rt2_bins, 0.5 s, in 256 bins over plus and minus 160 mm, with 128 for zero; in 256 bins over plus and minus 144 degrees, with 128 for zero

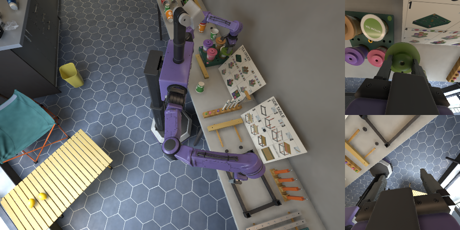R 412 -572 432, 0 0 -100, 0 -100 0, 94. L 417 443 251, 0 -1 -100, 29 -96 1, 53. Base. Camera 131 -691 1264, -7 40 -91, 99 17 0

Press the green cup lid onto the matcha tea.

0 128 128 128 128 128 128 0 134 197 82 128 128 126 137 128 128 128
